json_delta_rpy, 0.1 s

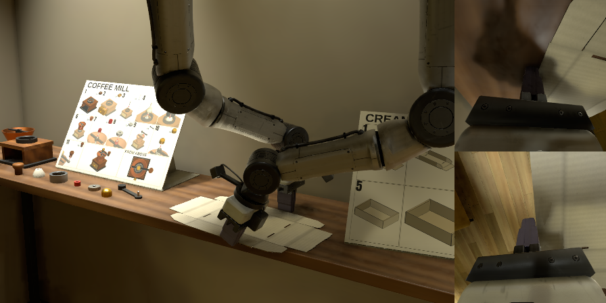R 140 101 17, 32 30 -90, 69 -72 1, 0. L 309 -79 12, 0 -1 -100, -69 72 -1, 0. Base. Camera -807 314 440, 95 -20 -24, -20 -98 2

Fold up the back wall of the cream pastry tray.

{"right": {"position": {"x": -1.6, "y": 3.3, "z": 0.3}, "rotation": {"roll": -0.1, "pitch": 0.1, "yaw": 0.4}}, "left": {"position": {"x": 0.2, "y": 5.1, "z": 0.1}, "rotation": {"roll": 0.1, "pitch": -0.4, "yaw": 0.4}}}
